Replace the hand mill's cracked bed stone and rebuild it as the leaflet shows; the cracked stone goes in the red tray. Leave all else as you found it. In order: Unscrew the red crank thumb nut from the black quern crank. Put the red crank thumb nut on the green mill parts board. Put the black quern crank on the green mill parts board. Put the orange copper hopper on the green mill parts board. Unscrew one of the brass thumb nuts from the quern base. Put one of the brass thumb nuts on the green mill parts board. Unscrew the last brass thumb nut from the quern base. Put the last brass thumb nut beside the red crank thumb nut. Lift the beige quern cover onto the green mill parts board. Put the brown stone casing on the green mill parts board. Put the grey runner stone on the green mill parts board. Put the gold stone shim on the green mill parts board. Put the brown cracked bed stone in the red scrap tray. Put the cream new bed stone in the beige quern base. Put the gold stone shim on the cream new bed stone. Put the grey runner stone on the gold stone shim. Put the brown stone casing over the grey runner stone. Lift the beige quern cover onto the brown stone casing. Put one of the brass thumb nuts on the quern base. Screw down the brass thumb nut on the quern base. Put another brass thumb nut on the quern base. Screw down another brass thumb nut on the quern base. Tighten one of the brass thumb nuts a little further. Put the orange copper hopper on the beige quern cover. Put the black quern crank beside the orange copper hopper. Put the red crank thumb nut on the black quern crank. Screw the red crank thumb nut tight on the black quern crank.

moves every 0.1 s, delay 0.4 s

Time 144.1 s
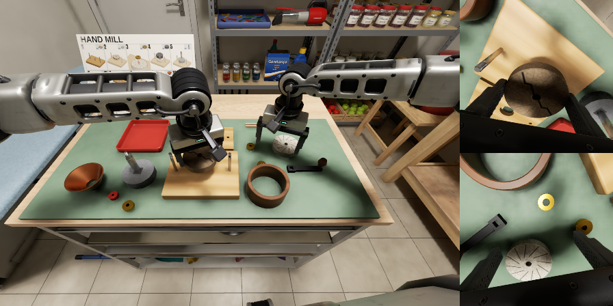C549 R541608351500600500407500538110e593534306 L479594330493598517408500462089e415535297 E492549

L458503531501492500500
R500500500 L458510530501492501500
L459514529501492501500
L460517529500492500500
L461519528500492500500
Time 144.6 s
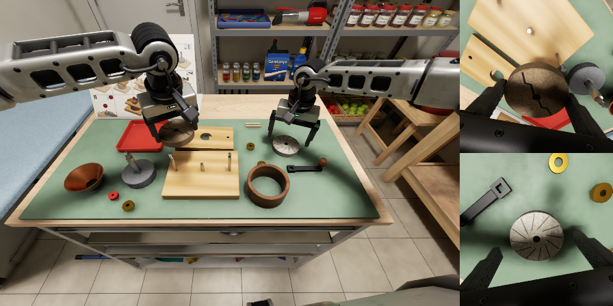C549 R548609357500600500407500538110e594535305 L460586344491598516413500450089e407531293 E492549

L462521528501492500500
L463523527501493500500
L466523526501493501500
L470522523500494501500
L478518516500496500500
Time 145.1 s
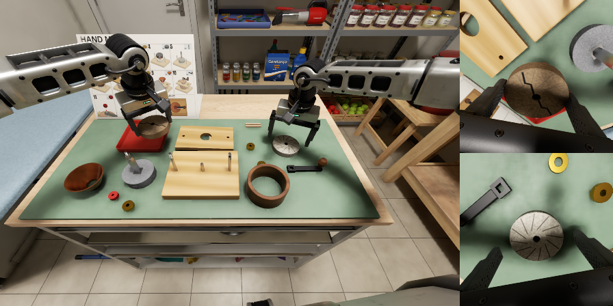C549 R548609357500600500407500538110e594535305 L441595358489598515421500439089e405535292 E492549

L487513510501497500500
L495506505
hold
hold
hold
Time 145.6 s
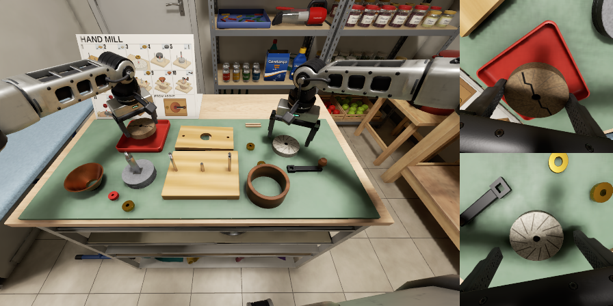C549 R548609357500600500407500538110e594535305 L425607370487598513428500431089e410541294 E492549

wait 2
L500505500
L499511499
L500514499
L500513499
L501511500
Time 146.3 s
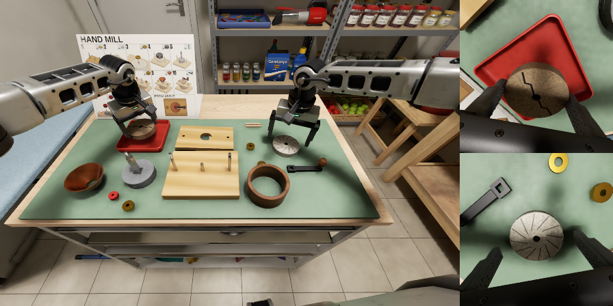C549 R548609358500600500407500538110e594535305 L424608371487598514428500430089e411543295 E492549

L500508500
hold
hold
L500499500
hold
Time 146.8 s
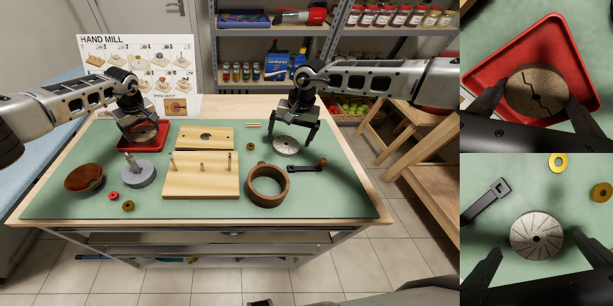C549 R548609357500600500407500538110e594535305 L424615371487598514428500430089e413546295 E492549

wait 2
R500508499 L500500500500500500515
R499517499
R499520499
R500518500
R500511500
hold
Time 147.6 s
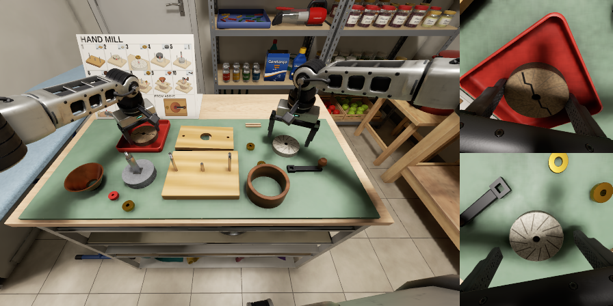C549 R548610357500600500407500538110e594535305 L424616371487598514428500430095e413546295 E492549

hold
R500499500500500500472
hold
hold
hold
hold
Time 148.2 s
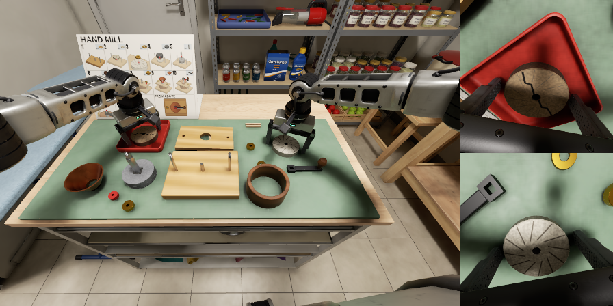C549 R548617357500600500407500538110e592539306 L424616371487598514428500430104e413546295 E492549

hold
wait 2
R500500500500500501492
hold
hold
R499491500e501493500 L500491500
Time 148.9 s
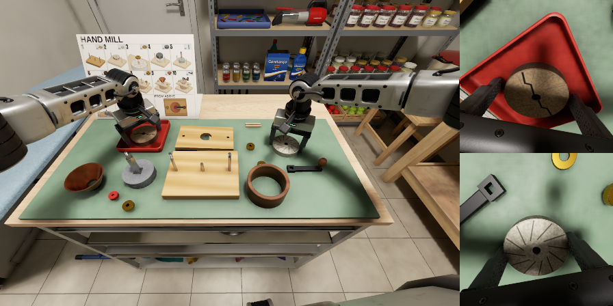C549 R548617357500600500407500538087e592539306 L424616371487598514428500430104e413546295 E492549

R497481499e503488499 L501479499
R490469496e502483500 L501466496499496499500
R481462491e498484501 L502458491497490497506
R471461488 L504456480495479493500
R464466485 L507460469493469488500
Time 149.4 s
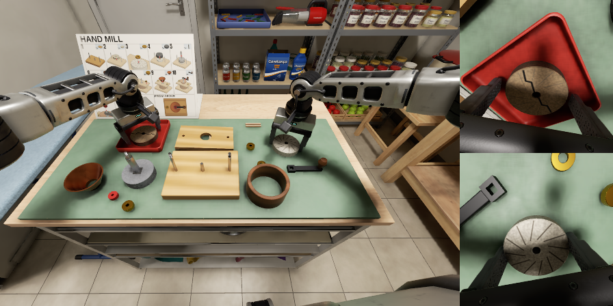C549 R547613357499600500407500538086e593536306 L424611370486598514429500430104e411544294 E492549

R460472483 L508468464493463485500
R458474482 L509475463494460484500
R457478481 L510483463496459483500
R456480481e473486510 L510489464499459482500
R454484480 L509496466502459482500
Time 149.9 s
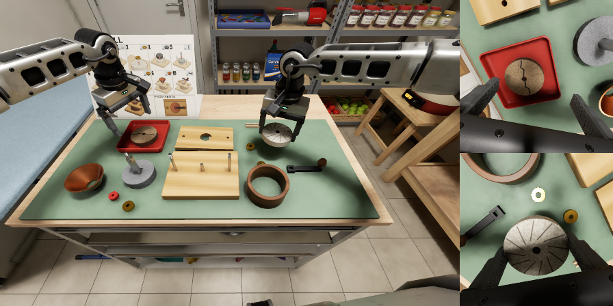C549 R531596350500600500407500538086e589529308 L426591358499600502465501406110e401535290 E492549

R453487479 L509504468504459483500
R453491479500500500500 L508516470507460484500e468508448
R454496480 L506526472508463486500
R454503480 L505534478507473489500
R456512481 L504539486505483493500
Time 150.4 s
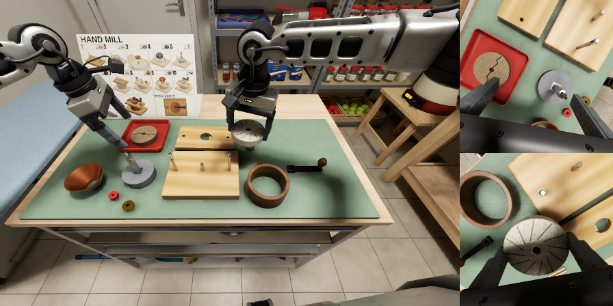C549 R507586340500600500407500538086e574523314 L431586340527595513540501409110e382538270 E492549

R465522486 L502533494502491497500
R476529490 L500523497
R488527494 L500512499500499500500
R497520498
R500510500
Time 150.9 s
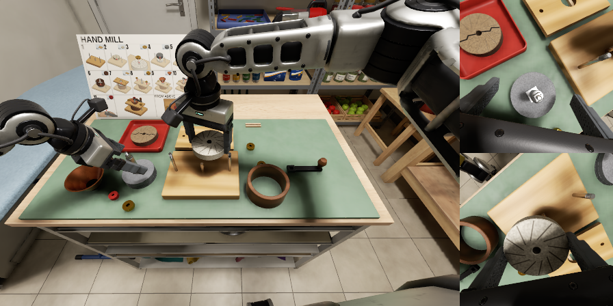C549 R484591330500600500407500538086e554525317 L434603330531588537576500435110e374544253 E492549

hold
hold
hold
hold
hold
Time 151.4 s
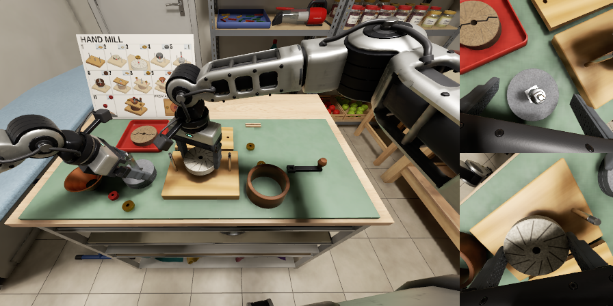C549 R480600329500600500407500538086e550530317 L433606330531588537577500436110e374545253 E492549

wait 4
R500501500
R500503500
R500504499
R500504499
R500504500
R500504500
R500504500
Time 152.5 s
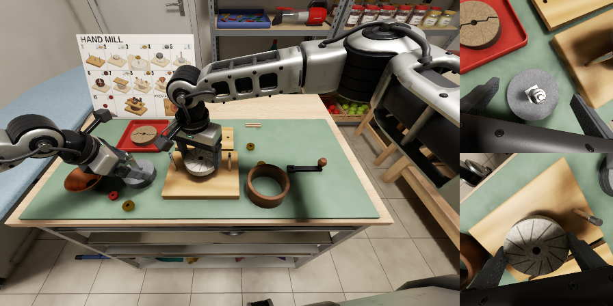C549 R480601329500600500407500538086e550531317 L433606330531588537577500436110e374545253 E492549

R500504500
R500504500
R500504500
R500504500
R500504500
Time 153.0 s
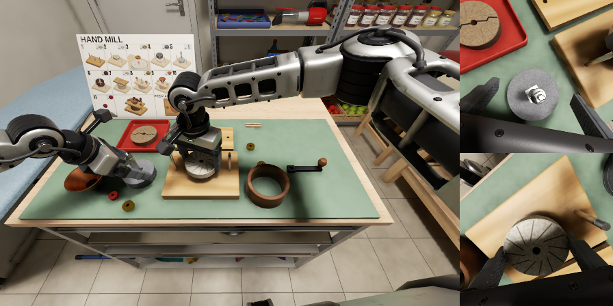C549 R480604329500600500407500538086e550533317 L433606330531588537577500436110e374545253 E492549

R500504500
R500504499
R500504499
R500504500
R500504500
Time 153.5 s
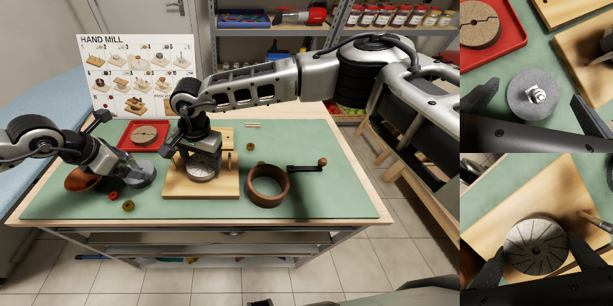C549 R480607329500600500407500538086e549534317 L433606330531588537577500436110e374545253 E492549

R500504500
R500503500
hold
hold
hold
